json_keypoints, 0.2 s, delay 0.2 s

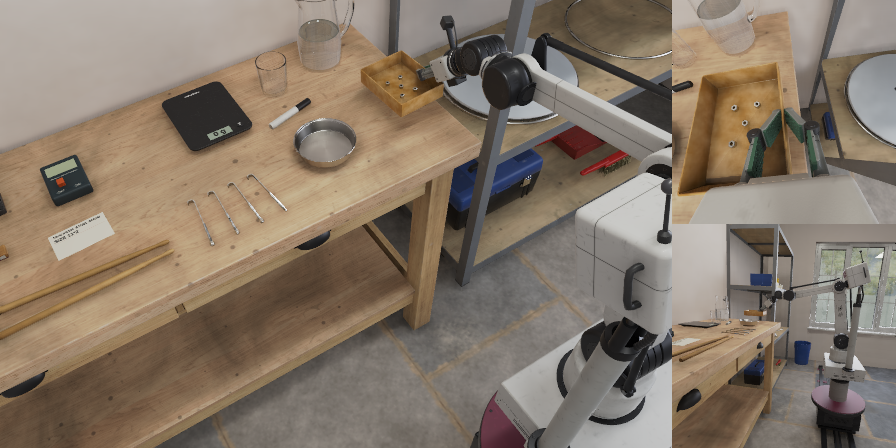R 788 -24 984, 76 3 -65, 5 -100 2, 3. Camera -201 778 1958, 55 -30 -78, -51 -86 -4
{"arm": {"points": [697.5, -27.2, 1062.4, 787.8, -12.7, 983.9, 788.9, -35.5, 984.2]}}

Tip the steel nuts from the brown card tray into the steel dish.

{"arm": {"points": [680.5, 6.5, 1085.6, 767.6, 23.7, 1004.2, 770.2, 3.7, 1005.4]}}
